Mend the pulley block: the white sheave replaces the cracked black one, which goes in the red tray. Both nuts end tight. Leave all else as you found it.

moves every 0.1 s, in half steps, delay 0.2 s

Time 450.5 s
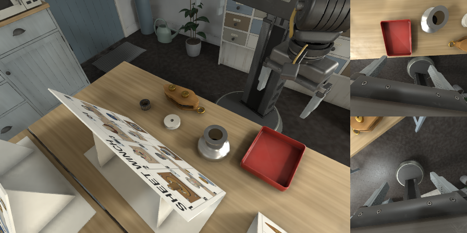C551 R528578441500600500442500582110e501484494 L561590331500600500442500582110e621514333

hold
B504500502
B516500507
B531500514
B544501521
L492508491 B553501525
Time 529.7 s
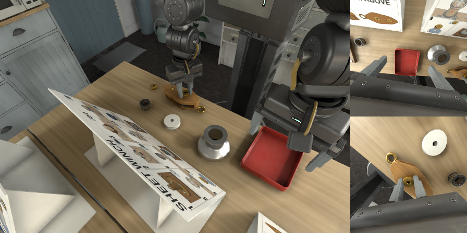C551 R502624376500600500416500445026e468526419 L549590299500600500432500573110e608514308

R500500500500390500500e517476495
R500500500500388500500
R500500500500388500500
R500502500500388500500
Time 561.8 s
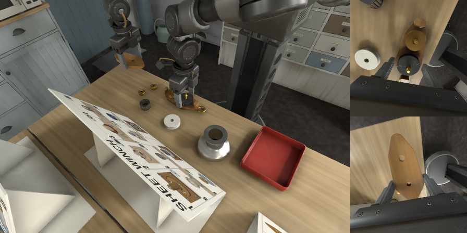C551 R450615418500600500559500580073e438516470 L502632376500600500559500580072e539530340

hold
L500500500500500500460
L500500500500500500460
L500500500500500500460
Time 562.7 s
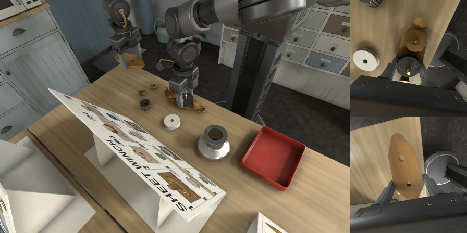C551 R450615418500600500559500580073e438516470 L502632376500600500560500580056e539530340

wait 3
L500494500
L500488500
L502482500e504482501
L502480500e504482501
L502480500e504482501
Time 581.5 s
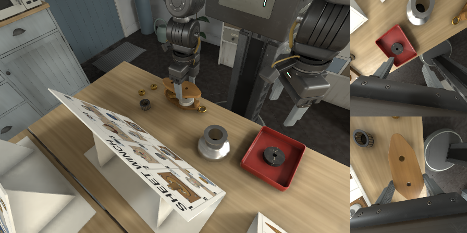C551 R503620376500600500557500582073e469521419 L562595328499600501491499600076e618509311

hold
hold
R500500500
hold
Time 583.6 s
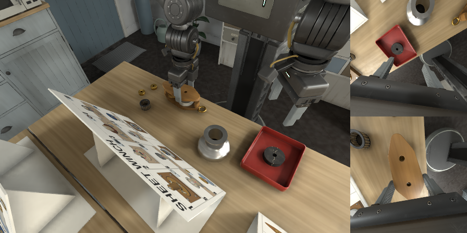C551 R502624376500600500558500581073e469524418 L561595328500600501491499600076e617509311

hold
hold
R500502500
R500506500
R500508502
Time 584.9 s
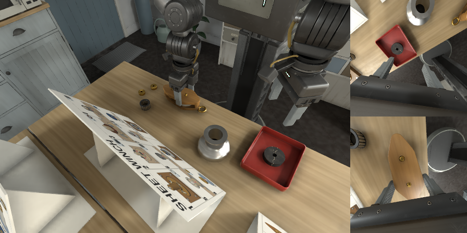C551 R502628376500600500558500581073e469527418 L561595328500600501491499600076e617509311

R500500500500500500517
hold
hold
hold
hold
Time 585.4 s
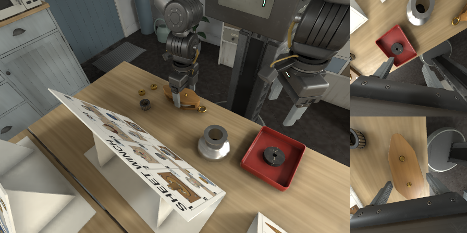C551 R502628376500600500558500581090e469527418 L561595328500600501491499600076e617509311

hold
R500474502
R496450503500498500500
R481440509500484500500
R462448518500472500460
R441470524500468500460
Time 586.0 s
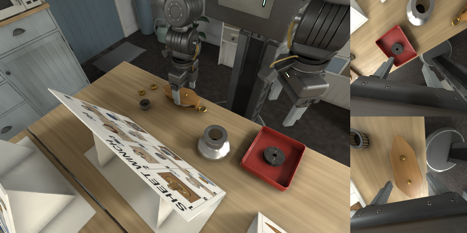C551 R502624377500600500558500582090e469524419 L561595328500600501491499600076e617509311

R426492529500468500460
R420504530502470500467
R422506529502472500500
R424506531500472500500e465490544
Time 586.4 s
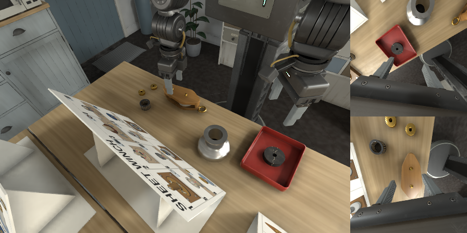C551 R489617382500600500537500593055e460517429 L561595328500600501491499600076e617509311

R426504532500472500500
R426504532500472500500
R426510531500470500500
R429530524500466500500
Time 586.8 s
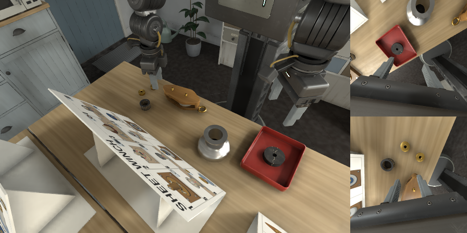C551 R473618388500600500517500599044e453516439 L561595328500600501491499600076e617509311

R434552517500466500500
R453564510500476500500
R478560504500488500500
R494542501
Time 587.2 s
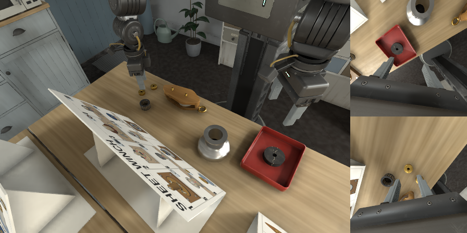C551 R459626393500600500494500600044e448521442 L561595328500600501491499600076e617509311

R500522500
R502514502
R502514502
hold
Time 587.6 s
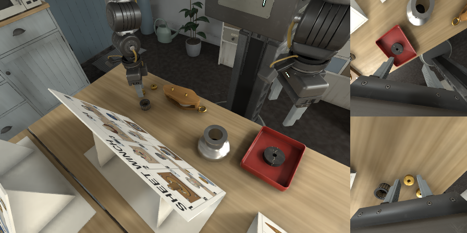C551 R457633393501600500491500600044e447526441 L561595328500600501491499600076e617508311

R500504500
hold
R500500500500500500460
R500500500500500500460
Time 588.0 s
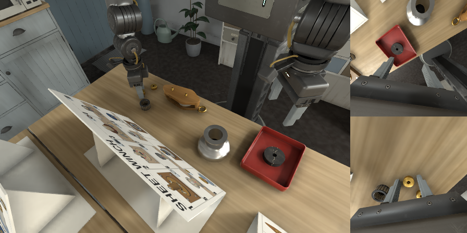C551 R458635393500600500491500600044e447527441 L561595328500600501491499600076e617508311

R500500502500500500460
R500500502500500500460
R500498500500500500472
hold
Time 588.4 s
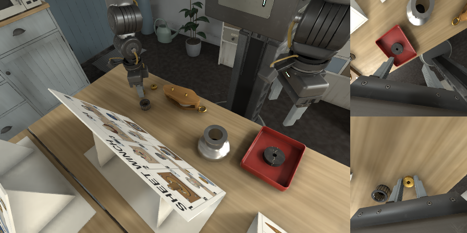C551 R458635393500600500491500600027e447527441 L561595328500600501491499600076e617508311

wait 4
R500478502500496500500
R504456501500490500500
R520436497500478500500
R537430490500470500500
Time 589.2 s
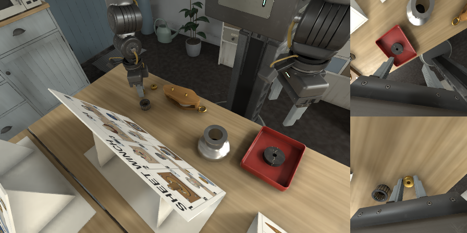C551 R458634393500600500490500599027e447526441 L561595328500600501491499600076e617509311

R552444483500470500500
R557466478500476500500
R559480476500480500500
R559484476500480500500e535480468
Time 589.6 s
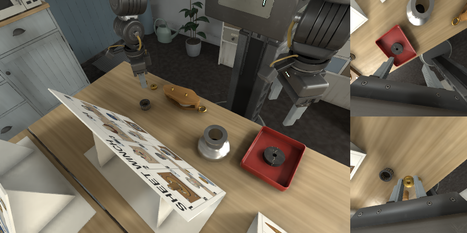C551 R466620391500600500470500595027e452515440 L561595328500600501491499600076e617508311

R567488477500476500500
R573494474500472500500
R576500471500470500500
R578500471500470500500
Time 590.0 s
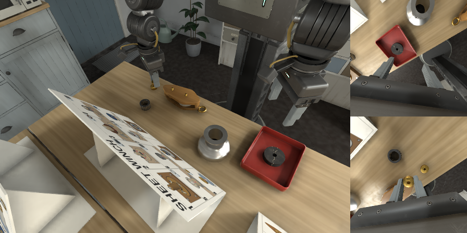C551 R479618386500600500455500589027e460512432 L561595328500600501491499600076e617509311

R576502471500470498500
R574502471500470498500
R563506475500472500500
R546510482500476500500
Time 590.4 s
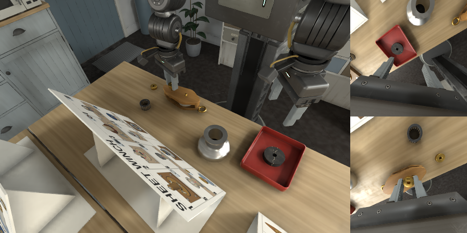C551 R493618380500600500439500579027e467512425 L561595328500600501491499600076e617509311

R525512490500486500500
R505510495
R498510498
R498510500
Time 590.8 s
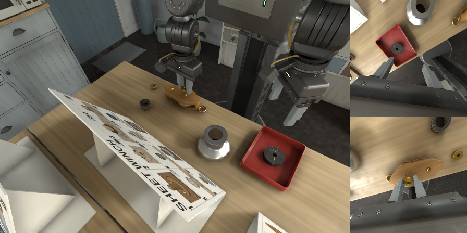C551 R503620376500600500427500568027e475514419 L561595328500600501491499600076e617509311

hold
hold
hold
hold
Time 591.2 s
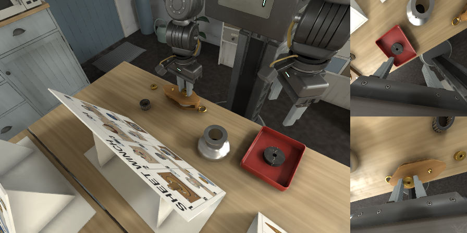C551 R503622376500600500427500568027e475515418 L561595328500600501491499600076e617509311

R500502500
R500504498
R502506500
R502506500
R500506502
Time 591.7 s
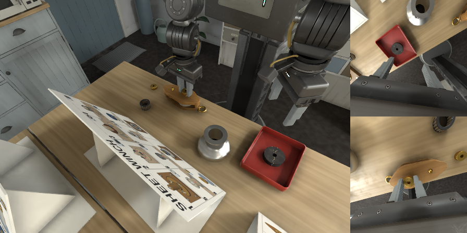C551 R503622376500600500427500568027e475515418 L561595328500600501491499600076e617509311

R500504502
R500504502
R500504500
R498504500
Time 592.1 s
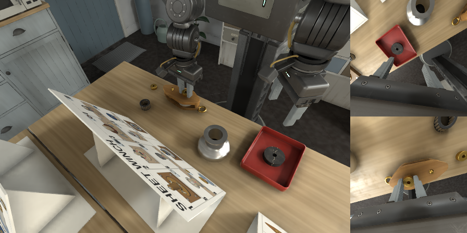C551 R503623376500600500427500568027e475516418 L561595328500600501491499600076e617509311

hold
hold
R498504500500534500500
R500504500500568500500
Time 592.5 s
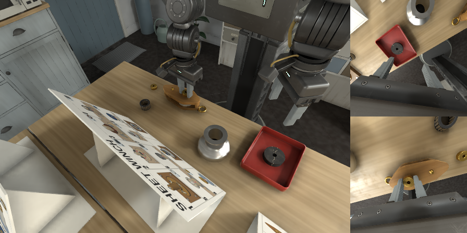C551 R503623376500600500427500568027e474516417 L561595328500600501491499600076e617509311

R500502500500586500500
R500502500500588500500
R500502500500590500500
R500502498500590500500e488516502
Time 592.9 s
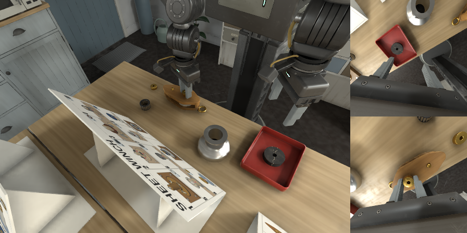C551 R503624376500600500464500593027e472520418 L561595328500600501491499600076e617509311

R500502498500588500500
R500502498500590500500
R500502498500596500500
R498502498500604500500
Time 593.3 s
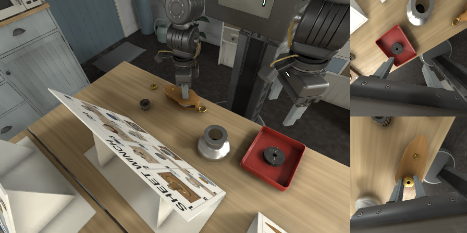C551 R503624376500600500527500596027e470523418 L561595328500600501491499600076e617509311

R498502498500608500500
R500502500500610500500
R500502500500610500500
R500502500500612500500e496520499
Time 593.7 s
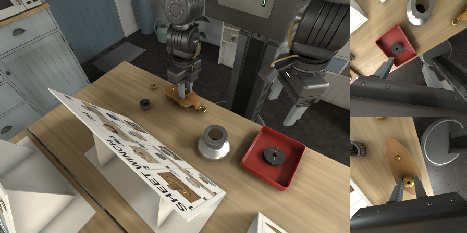C551 R503624376500600500584500554027e467529419 L561595328500600501491499600076e617509311

R500502500500612500500e500500500
R500502500500608500500
R500502500500610500500e498504500
R500500500500608500500e502494500
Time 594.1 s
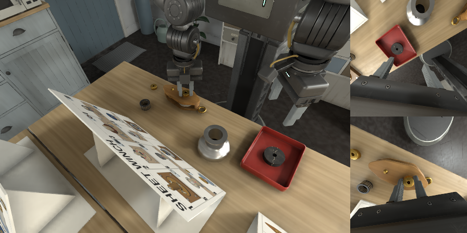C551 R503624376500600500599500488027e466530419 L561595328500600501491499600076e617509311

R500500500500608500500
R500500500500608500500e502496500
R500500500500610500500e502496500
R500502500500610500500e504500497
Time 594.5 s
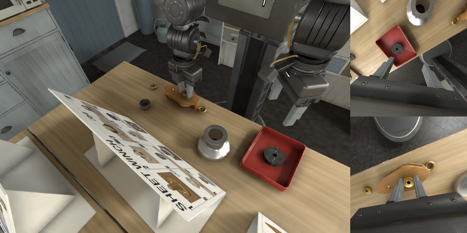C551 R503624376500600500554500416027e466531419 L561595328500600501491499600076e617509311

R500500500500610500500e500498500
R500500500500608500500
R500500500500608500500e500500500
R500500500500608500500e502496500
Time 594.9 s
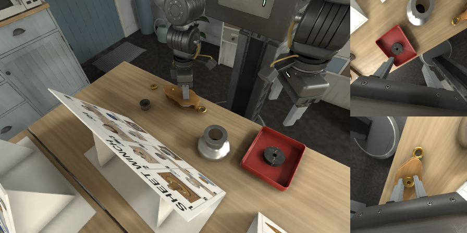C551 R503624376500600500479500402027e467531418 L561595328500600501491499600076e617508311

R500500502500608500500
R500500502500610500500e500500500
R498500500500610500500e502496500
R498500500500608500500
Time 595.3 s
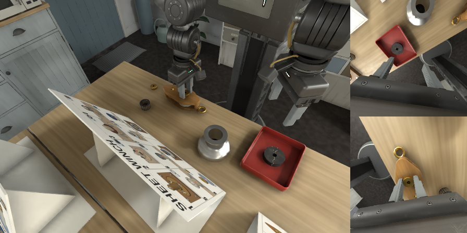C551 R503624376500600500416500445027e466531418 L561595328500600501491499600076e617509311

R498500502500608500500
R500500502500602500500e500500500
R500500502500566500500
hold
